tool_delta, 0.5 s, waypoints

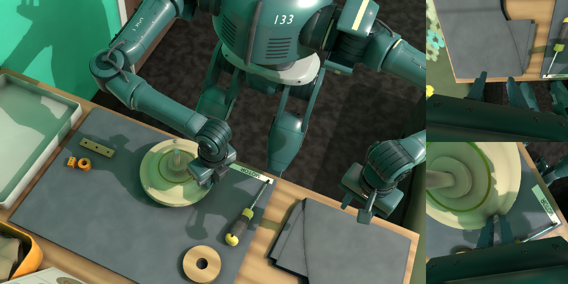R 34 1031 561, 0 100 2, 78 -1 63, 14. L 346 913 432, 0 100 0, -77 0 64, 40. Base. Camera 1104, 3 83 55, 100 -4 0

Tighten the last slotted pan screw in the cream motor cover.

R503505500501501383500
